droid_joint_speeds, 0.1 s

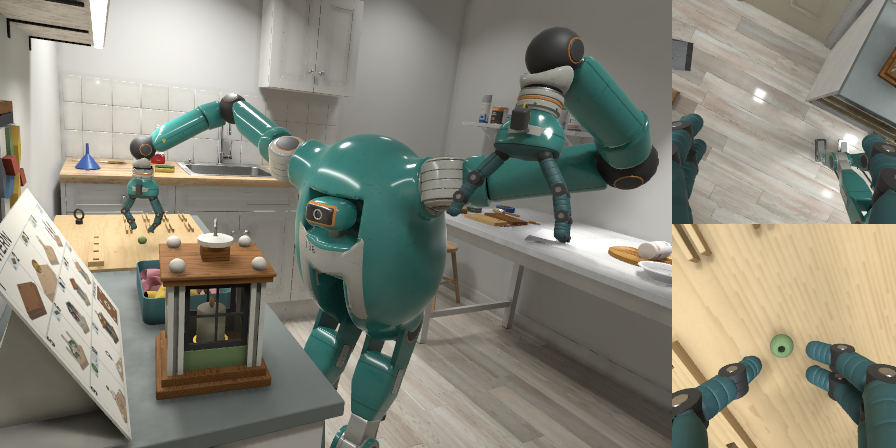R joints 79 125 -99 99 -68 60 30, 251 -637 67, 0 0 -100, -69 72 0, 36, tips 0 -27 146, 12 26 147, -12 26 147. L joints 116 124 -68 117 -67 99 -67, 325 452 339, 30 0 -95, 0 -100 0, 126, tips 0 75 145, 12 -74 147, -12 -74 147. Torso joints 457. Base. Camera 955 643 451, -77 -59 -23, -62 77 10

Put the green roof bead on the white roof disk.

[-0.06, -0.06, -0.10, -0.01, 0.02, -0.16, -0.02, 0.71, 0.000, 0.000, 0.000, 0.000, 0.000, 0.000, 0.000, 0.000, 0.000, 0.00, 0.00, 0.00, 0.01, 0.00, 0.00, 0.01, 0.00, 0.000, 0.000, 0.000, 0.000, 0.000, 0.000, 0.000, 0.000, 0.000, 0.000, 0.000, 0.000, 0.00]
